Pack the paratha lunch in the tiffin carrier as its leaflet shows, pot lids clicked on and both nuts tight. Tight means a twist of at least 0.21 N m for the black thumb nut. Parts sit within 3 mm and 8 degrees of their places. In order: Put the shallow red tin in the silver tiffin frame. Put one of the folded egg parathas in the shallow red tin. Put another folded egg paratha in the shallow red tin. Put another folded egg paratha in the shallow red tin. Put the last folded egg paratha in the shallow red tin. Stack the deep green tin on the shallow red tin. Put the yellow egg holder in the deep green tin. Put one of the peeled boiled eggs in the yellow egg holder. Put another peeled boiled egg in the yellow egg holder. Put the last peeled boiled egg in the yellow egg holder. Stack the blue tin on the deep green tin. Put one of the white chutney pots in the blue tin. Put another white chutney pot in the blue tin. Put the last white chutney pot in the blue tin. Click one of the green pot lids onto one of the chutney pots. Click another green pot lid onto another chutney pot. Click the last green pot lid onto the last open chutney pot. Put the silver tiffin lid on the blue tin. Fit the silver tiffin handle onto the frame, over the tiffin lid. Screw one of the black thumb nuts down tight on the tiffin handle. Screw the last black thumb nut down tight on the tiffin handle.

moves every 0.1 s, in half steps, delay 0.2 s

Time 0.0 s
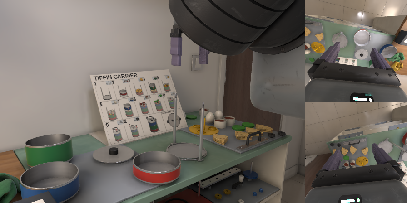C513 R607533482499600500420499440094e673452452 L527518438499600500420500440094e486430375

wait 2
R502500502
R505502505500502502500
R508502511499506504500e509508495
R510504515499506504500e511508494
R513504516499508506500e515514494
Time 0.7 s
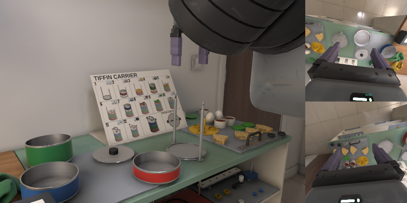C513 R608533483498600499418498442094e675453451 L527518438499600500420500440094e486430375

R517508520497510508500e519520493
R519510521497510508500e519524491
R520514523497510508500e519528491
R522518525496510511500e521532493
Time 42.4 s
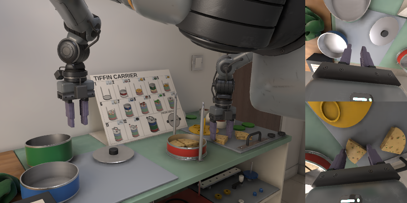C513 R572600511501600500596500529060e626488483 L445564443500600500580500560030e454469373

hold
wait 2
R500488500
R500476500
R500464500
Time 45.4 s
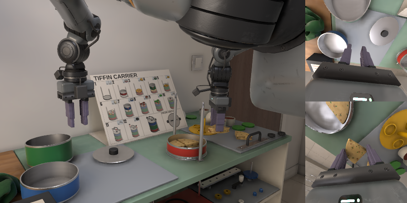C513 R564587502500600501488499599060e625479482 L445564443500600500580500560030e454469374

R455500472500480500500
R438500465500494500500
R430502462500508500500
R428502462500512500500
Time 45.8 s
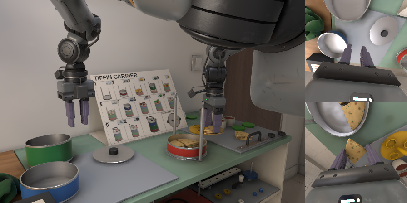C513 R555587496500600501474499596060e619481483 L445564443500600500580500560030e454469374

R427502460500512500500
R430502462500514500500
R436502461500516500500
R450500465500524500500
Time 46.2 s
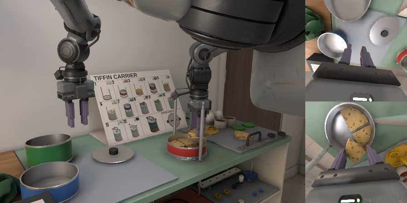C513 R539587488500600501483499599060e604483482 L445564443500600500580500560030e454469374

R469502470500530500500e473504494
R482502476500534502500e483500494
R491500479500534500500e490498498
R495500482498530500500
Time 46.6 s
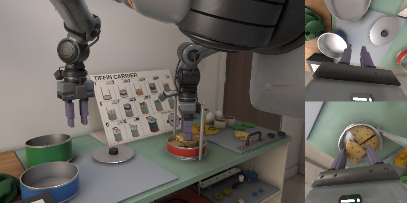C513 R531588481500600501505499600060e597485480 L445564443500600500580500560030e454469373

R494504487500526500500
R496512488500522500500
R497516490500514500500
R499518496500506500500
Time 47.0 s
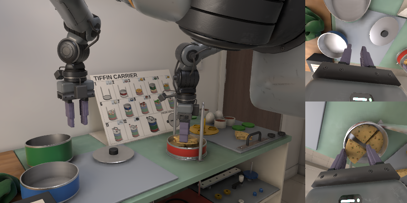C513 R530589478501600500526499597060e596486480 L445564443500600500580500560030e454469373

R500516500500502500500
R500510500
hold
hold
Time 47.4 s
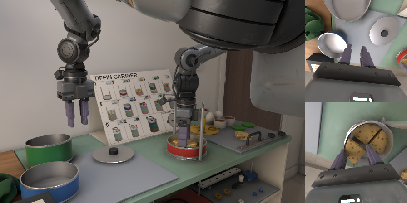C513 R530592477501600500529500596060e595488480 L445564443500600500580500560030e454469373

hold
R500500500500500500514
R500500500500500500508
hold
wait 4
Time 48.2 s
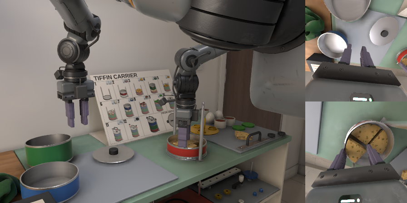C513 R530592477501600500529499596068e595488480 L445564443500600500580500560030e454469373

hold
R500486500
R500476502500498500505
R501480506500490500500
R503490508500482500503
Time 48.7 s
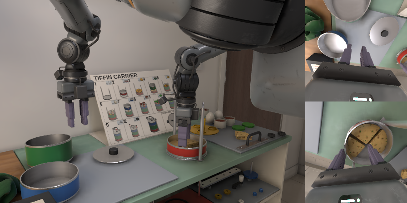C513 R530590477501600500528499596068e596487480 L445564443500600500580500560030e454469373

R504496512500478500500
R504498514500474500500
R504498516500470500500
R509498519500466500500
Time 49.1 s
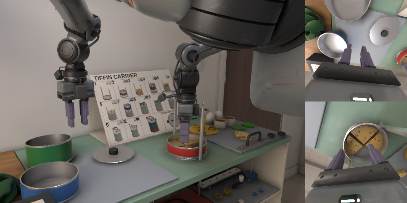C513 R531588479501600501512499599073e596485480 L445564443500600500580500560030e454469373

R526498526500468500500
R548498535500474500500
R567498541500482500500
R577496545500488500500e566484508
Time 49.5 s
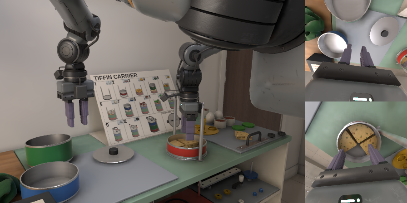C513 R537588485500600501488499599071e601483481 L445564443500600500580500560030e454469373

R582496547500492500500
R582496549500494500500
R579498543500506500500
R572500536500520500500
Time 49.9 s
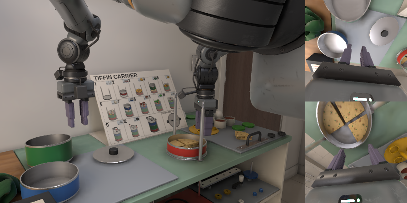C513 R554587496500600501481499598071e617480482 L445564443500600500580499560030e454469373

R559502530500528500500
R546500524500534500500
R542500522500536498500
R542500522500536498500
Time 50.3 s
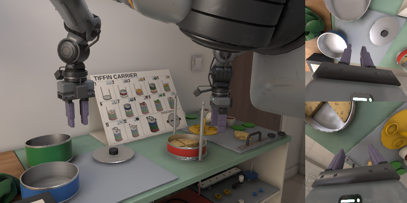C513 R568587503500600501501499600071e629481482 L445564443500600500580499560030e454469373

R540498522500536500500
R540498522500536500500
R540500522500536500500e527498494
R540500522500534500500
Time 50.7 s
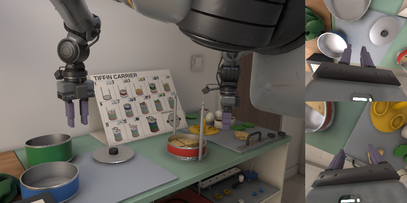C513 R577586508501600500528499596071e636482481 L445564443500600500580499560030e454469373

R540500522500534500500
R540502524500536500500
R536504523500536500500
R534506523500536500500
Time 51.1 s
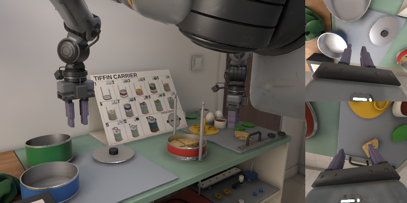C513 R586587513500600500553500585071e642483479 L445564443500600500580499560030e454469373

R531506522500534500500
R529508520500532500500
R525520519502526500500
R518534515502520500500
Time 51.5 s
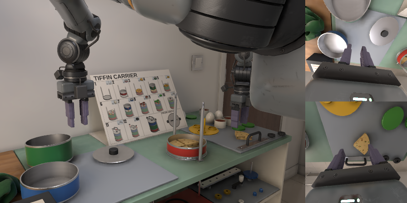C513 R593588518500600500574500567071e646485478 L445564443500600500580499560030e454469373

R509542507500512500500
R500542502
R498534500
R500522500
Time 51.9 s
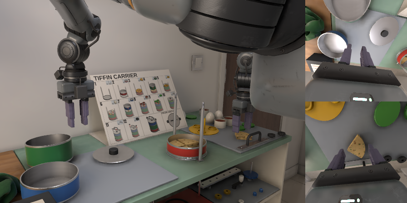C513 R595597520500600500580500560071e644489479 L445564443500600500580500560030e454469373

R500510500
hold
R500500500
R500500500500500500496
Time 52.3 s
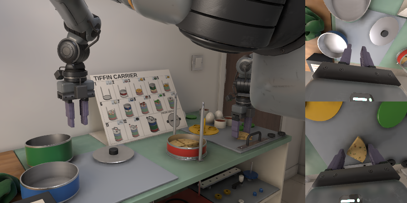C513 R595600520500600500580500560071e644490479 L445564443500600500580500560030e454469373

hold
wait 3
R500500500500500500496
hold
R500500500500500500496
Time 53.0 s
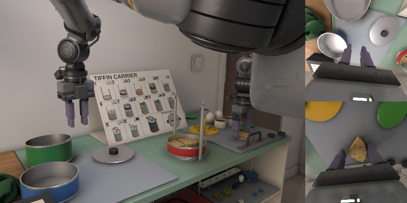C513 R595600520500600500580500560063e644490479 L445564443500600500580500560030e454469373

hold
R500500500500500500496
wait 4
R500488500
R500474500
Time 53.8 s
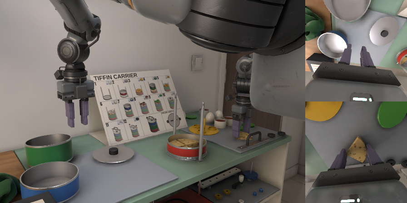C513 R595600520500600500580500560060e644490479 L445564443500600500580500560030e454469373

R500462500e508476497
R498454498500502500500
R487454492500512500500
R477462481500522498500
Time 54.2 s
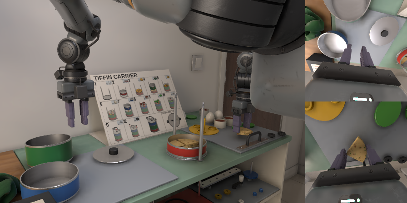C513 R595592520500600500581500559060e646486478 L445564443500600500580499560030e454469373

R466476473500530498500
R459492466498534500500
R456500464498536500500
R457500466500536500500
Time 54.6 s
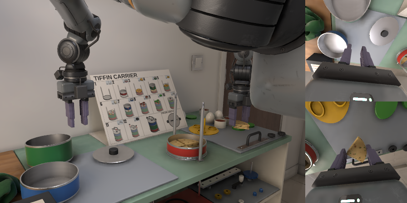C513 R588586514501600500591499541060e645485479 L445564443500600500580500560030e454469373

R457500468500536500500
R457502466500536500500
R457502466500538500500
R457500466500538500500
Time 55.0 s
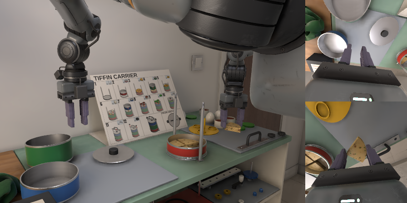C513 R579587506501600500599499514060e640486480 L445564443500600500580500560030e454469373

R455500466500536500500
R452502465500534500500e465500507
R442502462500532500500
R431502458500526500500
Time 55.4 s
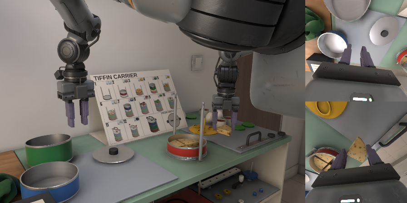C513 R569587498501600500599499485060e633488482 L445564443500600500580500560030e454469373

R427504456498516500500
R429502460500508500500
R436502465
R447506469500500502500
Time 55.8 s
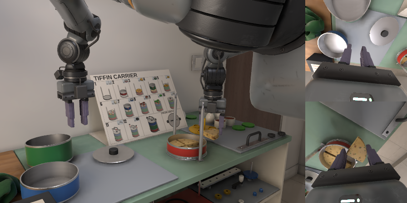C513 R553587489501600500596499471060e620489483 L445564443500600500580500560030e454469373

R458510478
R470516486e465504499
R483518492
R493516497
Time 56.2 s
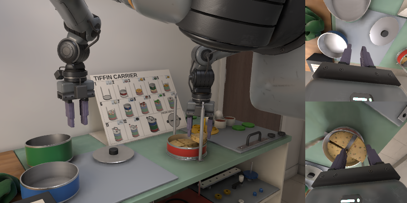C513 R543590484500600500596500471060e610491482 L445564443500600500580500560030e454469373

R502510500
hold
hold
hold
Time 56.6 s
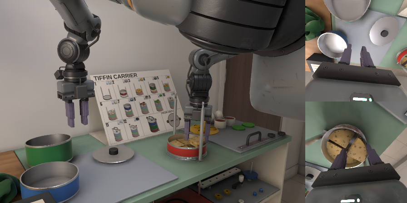C513 R543592484500600500596500471060e609492482 L445564443500600500580500560030e454469373

R500500500500500498514
R500500500500500498508
hold
hold
hold
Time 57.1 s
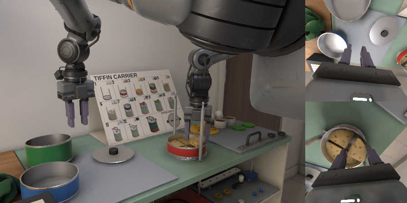C513 R543592483501600499596499471060e609492482 L445564443500600500580500560030e454469373

hold
hold
hold
R502486502
R507474505500500500496
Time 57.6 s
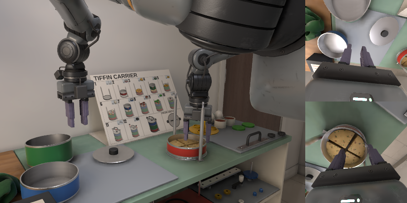C513 R543592484501600500596499471068e609492482 L445564443500600500580500560030e454469373

R524474515
R544482524
R562482537
R568480549500502500496
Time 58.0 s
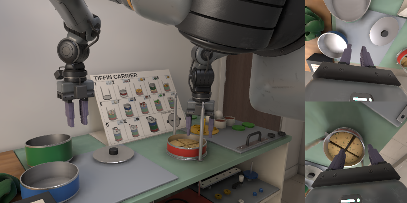C513 R548587487501600500596499471066e615489483 L445564443500600500580499560030e454469373

R558480564500502500496
R544484578500504500496
R523486588500506500496e500486500
R507486590500506500496
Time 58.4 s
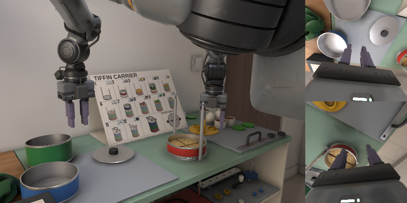C513 R561583501500600500595499470058e626487483 L445564443500600500580499560030e454469373

R498486593500506500496
R497488591500506500496
R497486589502506500496
R496488585502506500496
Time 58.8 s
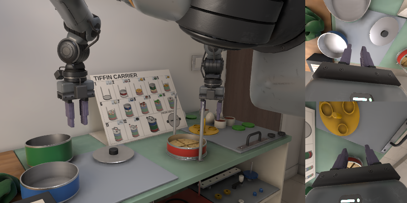C513 R561580521500600499594499465050e618486483 L445564443500600500580500560030e454469374

R494490572502506500496
R497492559502504500496
R499496545500502500496
R498496531500502500496
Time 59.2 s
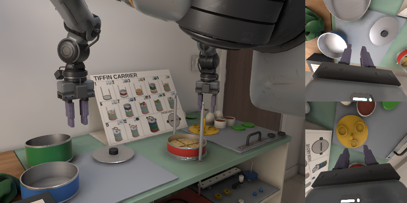C513 R561578537500600499592500462042e604487482 L445564443500600500580500560030e454469374

R498496516502502500496
R499500506502502500496
R500502502500500500496
R500500500500500500496
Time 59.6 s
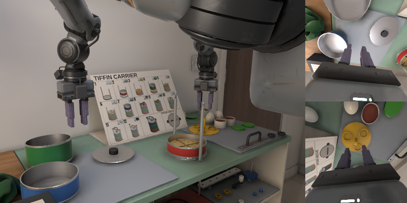C513 R560577542500600500592500460034e597489480 L445564443500600500580500560030e454469374

hold
R502500498
R499500496 L500500498 B501499500
R499500496 L499500494
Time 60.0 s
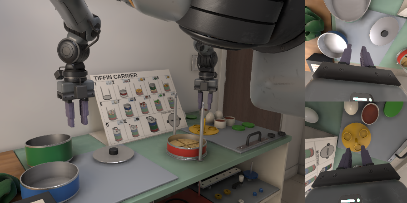C513 R560577542500600500592500460030e598489480 L445564443500600500580500560030e454469373

R499500496 L499500494 B502498500
R499500492 L499500492 B503497500
R499500492 L499500492 B504496500
R499498490 L499498492 B504496500
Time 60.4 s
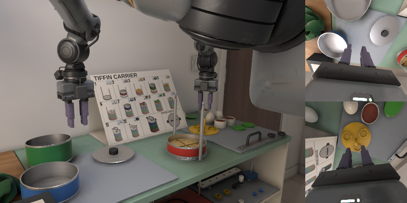C513 R560577541500600500592500460030e600488482 L445564443500600500580500560030e453468373

R498500488 L498500488 B505496500
R500500486 L498500484 B505496500
R498500484 L498500484 B506495500
R497500482 L500500484 B506494500
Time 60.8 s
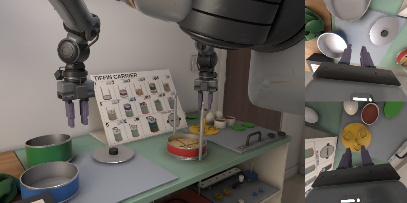C513 R560577542500600500592500460030e604487486 L445564443500600500580500560030e451468374

R499500482 L500500484 B507493500
R499498480 L497500480 B507493500
R499500480 L497500478 B508493500
R497500478 L496500476 B509493500
